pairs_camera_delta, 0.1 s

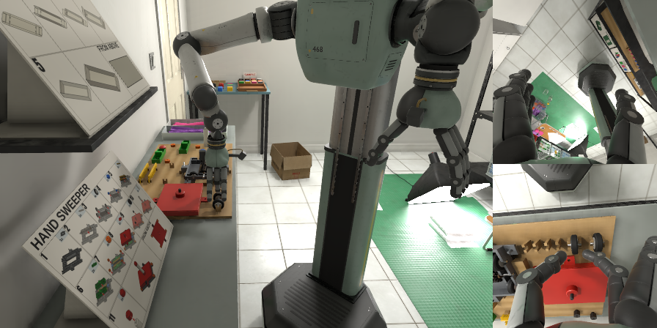R -96 76 1103, 0 91 41, 4 41 -91, 24, tips 0 -22 145, 23 102 130, 0 19 147, -23 100 131. L 295 11 569, 0 91 41, -72 -29 63, 126, tips 0 76 145, 23 -74 147, 0 -74 147, -23 -74 147. Base. Camera 1400, 0 -91 -41

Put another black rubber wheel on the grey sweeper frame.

R: position x=+0 y=+6 z=+3 grip=-4 thumb thumb_x=+0 thumb_y=+4 thumb_z=+0 index index_x=+0 index_y=+0 index_z=+0 middle middle_x=+0 middle_y=-3 middle_z=+0 ring ring_x=+0 ring_y=+2 ring_z=-2 | L: position x=+0 y=+0 z=+0 | base forward=+0 left=+0 turn_left=+0.0
